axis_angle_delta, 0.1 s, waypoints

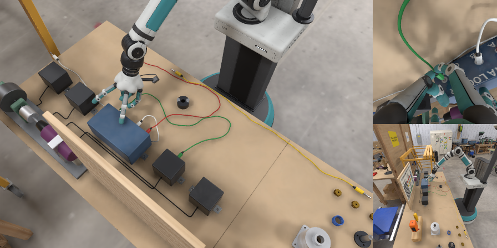R 678 -146 47, 38 1 -92, 92 0 38, 157, tips 0 28 100, 12 -5 147, 67 92 131, -69 95 130, -5 -4 144. Base. Camera 1014 408 1008, -38 -29 -88, -63 78 1

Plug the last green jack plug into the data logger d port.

position: 1.1 -0.1 0.2; rotation: -0.67 0.34 -0.66 0.7; gripper: 15.6; thumb: 0.0 0.0 0.0; index: -1.0 0.5 -0.6; middle: 0.0 0.1 -0.1; ring: 0.0 -0.1 0.0; little: 1.2 0.3 -0.8
base: 0.0 0.0 0.0
